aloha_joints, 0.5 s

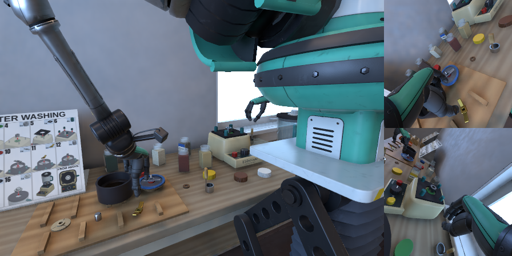R joints -61 139 14 77 -148 -45 -119, 539 -271 150, 12 24 -96, 42 87 26, 10, tips 15 35 124, 21 59 125, 4 60 125, -12 60 122, -27 62 109. L joints -27 121 -30 131 135 19 -43, 296 326 63, 0 0 -100, -90 43 0, 45, tips 15 -5 124, 15 -88 126, 6 -44 74, -10 -40 66, -22 -39 60. Torso joints 338. Base. Camera -214 372 343, 90 -36 -24, -38 -92 -3
[-0.475, 2.104, -0.527, 2.279, 2.348, 0.337, -0.751, 0.47, 0.015, -0.005, 0.124, 0.015, -0.088, 0.126, 0.006, -0.044, 0.074, -0.010, -0.040, 0.066, -0.022, -0.039, 0.060, -1.070, 2.431, 0.248, 1.348, -2.583, -0.791, -2.083, 0.10, 0.015, 0.035, 0.124, 0.021, 0.059, 0.125, 0.004, 0.060, 0.125, -0.012, 0.060, 0.122, -0.027, 0.062, 0.109, 0.338, 0.000, 0.000, 0.000]

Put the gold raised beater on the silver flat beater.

[-0.350, 1.959, -0.729, 2.221, 2.105, 0.278, -0.735, 0.47, 0.015, -0.006, 0.124, 0.015, -0.088, 0.126, 0.006, -0.044, 0.074, -0.010, -0.040, 0.065, -0.022, -0.039, 0.060, -1.068, 2.431, 0.246, 1.349, -2.583, -0.790, -2.081, 0.10, 0.015, 0.035, 0.124, 0.021, 0.059, 0.125, 0.004, 0.059, 0.125, -0.012, 0.060, 0.122, -0.027, 0.061, 0.109, 0.337, 0.000, 0.000, 0.000]
